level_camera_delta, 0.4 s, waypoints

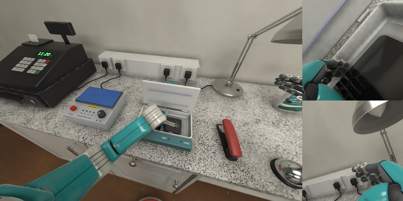R 305 155 196, -88 15 44, 43 -13 89, 63, tips 10 -8 81, 14 69 82, 3 70 83, -8 70 80, -19 69 68. L 56 411 275, 14 99 -2, -24 2 -97, 63, tips 10 16 77, 14 -78 77, 2 -78 78, -8 -79 76, -18 -74 63. Camera 423, 0 70 71, 100 0 0

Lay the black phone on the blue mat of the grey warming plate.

R500500500 L499502498500500500497t500488505i500512506m501512505r500512505l500508506
